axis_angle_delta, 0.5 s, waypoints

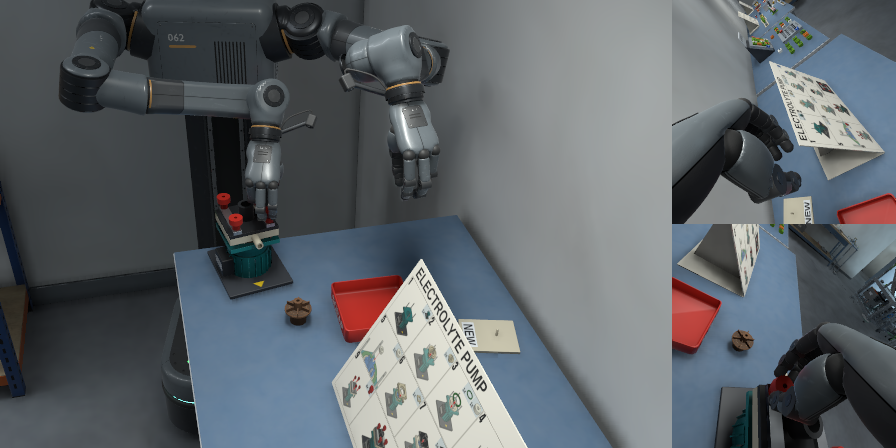R 450 153 176, -1 0 -100, 99 -10 0, 17, tips 17 32 123, 25 64 124, 6 67 124, -13 42 57. L 655 397 367, -1 0 -100, -94 -34 1, 24, tips 17 -26 124, 25 -67 124, 6 -67 124, -13 -41 66. Base. Camera 1760 262 1066, -82 2 -58, 0 100 2

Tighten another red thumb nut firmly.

right position: 0.2 -0.1 0.0; rotation: 0.02 0.05 1.00 6.6; gripper: 2.0; thumb: 0.0 -0.1 0.0; index: 0.0 0.1 0.0; middle: 0.0 0.1 0.0; ring: 0.0 0.0 0.0
left position: 0.0 0.0 0.0; thumb: 0.0 0.0 0.0; index: 0.0 0.0 0.0; ring: 0.0 0.0 -0.1
base: 0.0 0.0 0.0
